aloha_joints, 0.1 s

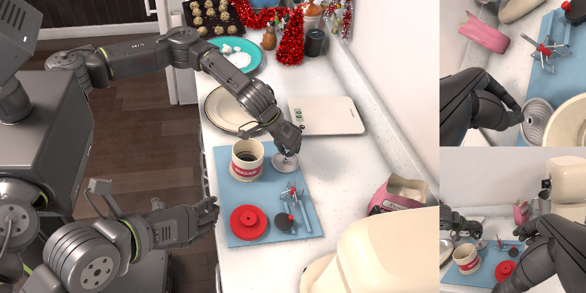R joints 49 87 -15 140 -80 55 -101, 383 -175 284, 6 76 -65, 100 -5 3, 81, tips 13 -10 103, 18 89 104, 3 90 105, -11 90 102, -24 88 86. L joints 86 33 -86 90 59 -65 26, 626 102 72, 11 22 -97, -85 52 2, 0, tips 13 -34 105, 14 -46 106, 5 -37 62, -8 -33 55, -18 -33 50. Torso joints 706. Base. Camera 439 -471 784, 1 64 -77, 100 -1 0
[1.503, 0.578, -1.493, 1.570, 1.024, -1.138, 0.455, 0.00, 0.013, -0.034, 0.105, 0.014, -0.046, 0.106, 0.005, -0.037, 0.062, -0.008, -0.033, 0.055, -0.018, -0.033, 0.050, 0.862, 1.523, -0.265, 2.443, -1.400, 0.954, -1.770, 1.00, 0.013, -0.010, 0.103, 0.018, 0.089, 0.104, 0.003, 0.090, 0.105, -0.011, 0.090, 0.102, -0.024, 0.088, 0.086, 0.706, 0.000, 0.000, 0.000]

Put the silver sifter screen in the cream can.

[1.499, 0.579, -1.494, 1.569, 1.022, -1.134, 0.456, 0.00, 0.013, -0.036, 0.104, 0.014, -0.043, 0.105, 0.005, -0.037, 0.062, -0.008, -0.034, 0.056, -0.018, -0.033, 0.050, 0.861, 1.529, -0.263, 2.445, -1.396, 0.950, -1.770, 1.00, 0.013, -0.010, 0.103, 0.018, 0.089, 0.104, 0.003, 0.089, 0.105, -0.011, 0.090, 0.102, -0.024, 0.088, 0.086, 0.706, 0.000, 0.000, 0.000]
